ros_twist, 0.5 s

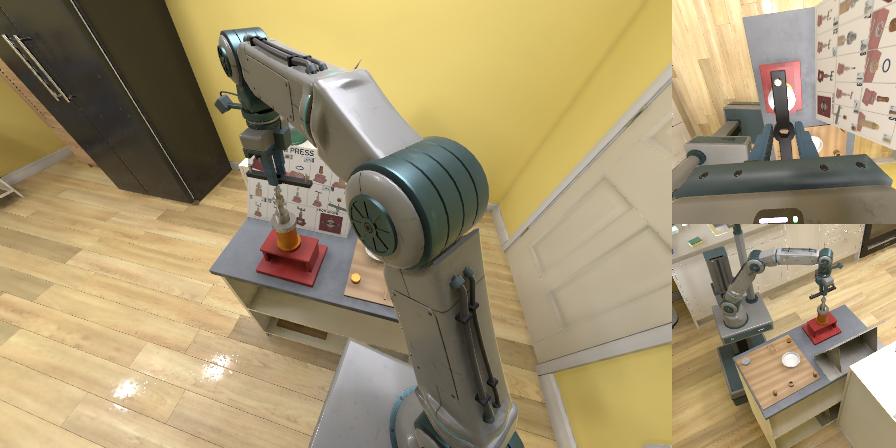R 341 478 1156, 1 0 -100, 99 11 1, 30. Camera -4 182 1465, 62 26 -74, 39 -92 0

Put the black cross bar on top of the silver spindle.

twist: {linear: {x: -0.008, y: 0.014, z: -0.037}, angular: {x: 0.01, y: 0.00, z: 0.02}}
gripper: {position: 0.020}
